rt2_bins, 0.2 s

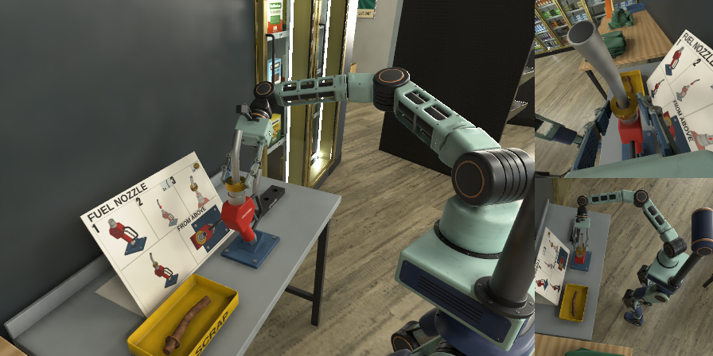R 530 263 284, -41 70 -58, 86 51 1, 54. Camera -152 719 720, 68 -56 -47, -64 -77 0

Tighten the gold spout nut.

0 127 127 128 129 128 113 182
